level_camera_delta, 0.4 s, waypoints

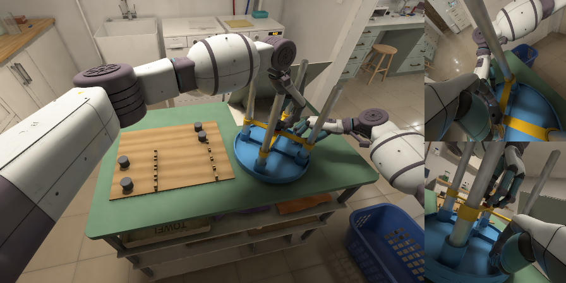R 359 580 566, -46 89 7, -76 -44 48, 0, tips 20 55 151, 29 65 155, 6 61 152. L 244 459 538, -24 97 -10, -95 -25 -17, 35, tips 21 -30 153, 30 -86 154, 6 -84 154. Base. Head 6 46. Camera 619, 0 72 70, 100 0 0

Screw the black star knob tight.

R499506500500500500500t506531484i499475488m500492496 L500499500502590499485t500486497i500509498m500502499 B500500500
